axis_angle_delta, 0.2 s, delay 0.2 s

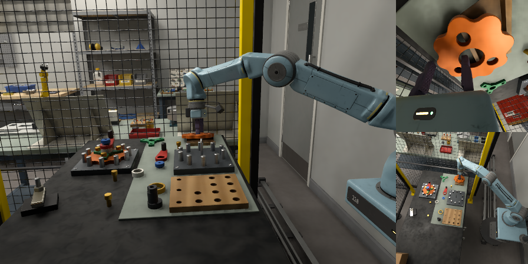R 632 -355 25, -1 19 -98, 27 94 19, 53. Base. Camera 685 692 318, -5 -96 -27, -100 6 -3

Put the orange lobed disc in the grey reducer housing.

position: 0.0 0.0 -0.1; gripper: 5.6
